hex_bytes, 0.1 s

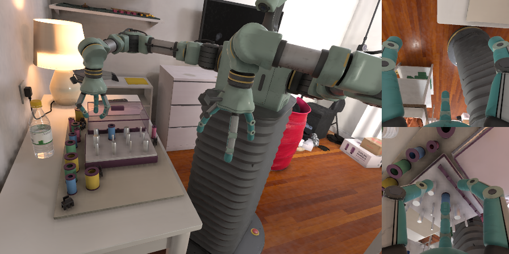R -326 408 831, -2 100 0, 73 1 69, 47, tips 0 -31 146, 27 16 146, -27 15 146. L 135 285 524, 0 100 0, -82 0 57, 142, tips 0 82 147, 71 -41 147, -71 -41 147. Base. Camera 553, 6 45 89, 99 -14 0

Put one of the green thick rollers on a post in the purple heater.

8CD7948777EE7F8801ABF800800800800800800800800800800800800800800800000800800800800800800800800800800800800
